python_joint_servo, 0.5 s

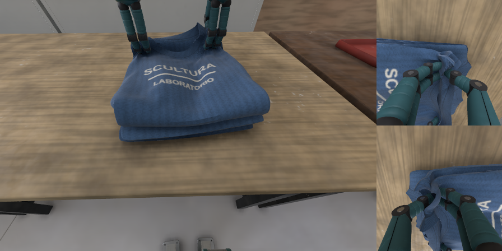R joints 90 34 -81 65 89 -78 -136, 573 -94 85, 7 1 -100, -99 -10 -7, 1, tips 0 -17 145, 12 2 145, -12 1 147. L joints 90 35 -82 71 -91 78 60, 555 88 85, 7 1 -100, 99 10 7, 1, tips 0 16 143, 12 -2 145, -12 -2 146. Torso joints 488. Base. Head -4 52. Camera 183 -5 218, 61 -4 -79, -7 -100 0
right.servo_j([1.564, 0.591, -1.410, 1.135, 1.558, -1.361, -2.378])
right.gripper.move(0.001)
right.move_thumb(0.000, -0.017, 0.145)
right.move_index(0.012, 0.002, 0.145)
right.move_middle(-0.012, 0.001, 0.147)
left.servo_j([1.569, 0.616, -1.424, 1.238, -1.594, 1.363, 1.043])
left.gripper.move(0.001)
left.move_thumb(0.000, 0.016, 0.143)
left.move_index(0.012, -0.002, 0.145)
left.move_middle(-0.012, -0.002, 0.146)
torso.move(0.488)
base.move(0.000, 0.000, 0.000)
head.move(-0.068, 0.907)

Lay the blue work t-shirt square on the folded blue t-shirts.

right.servo_j([1.560, 0.590, -1.409, 1.136, 1.554, -1.357, -2.377])
right.gripper.move(0.000)
right.move_thumb(0.000, 0.003, 0.136)
right.move_index(0.012, -0.011, 0.139)
right.move_middle(-0.012, -0.017, 0.137)
left.servo_j([1.567, 0.620, -1.424, 1.242, -1.597, 1.360, 1.045])
left.gripper.move(0.000)
left.move_thumb(0.000, -0.001, 0.136)
left.move_index(0.012, 0.011, 0.138)
left.move_middle(-0.012, 0.014, 0.138)
head.move(-0.066, 0.907)
